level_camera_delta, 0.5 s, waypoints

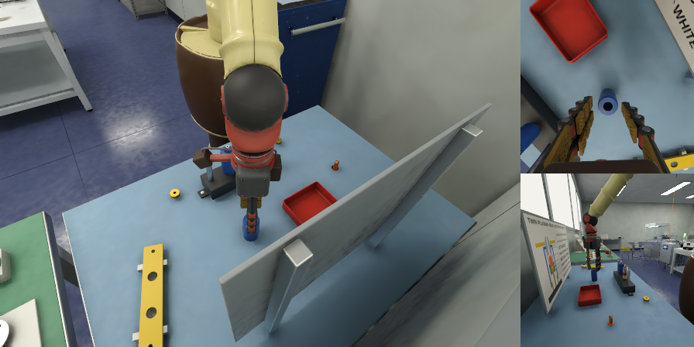R -1 464 281, 0 100 0, 4 0 -100, 49. Camera 1377, 3 76 64, 100 -4 0

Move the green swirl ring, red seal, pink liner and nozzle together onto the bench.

R499443548500539500485
